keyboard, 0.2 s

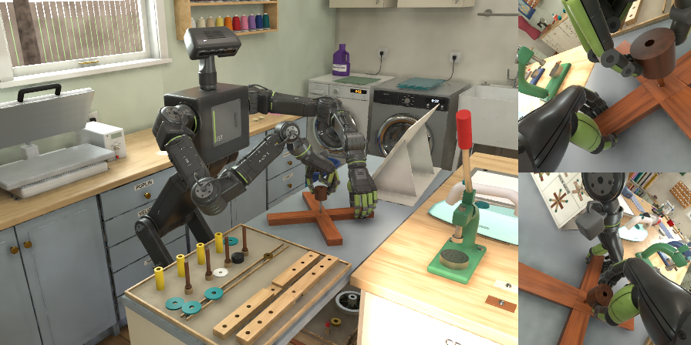R 184 562 1283, 2 100 -1, 100 -2 0, 32, tips 16 21 124, 24 69 125, 6 68 125, -10 43 56, -22 42 51. L 298 643 1297, 0 100 0, -11 0 99, 39, tips 16 -19 125, 21 -72 125, 4 -73 125, -12 -72 122, -28 -70 109. Base. Camera 663, -1 36 93, 100 2 0

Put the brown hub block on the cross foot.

R> f4 x15 L> x15
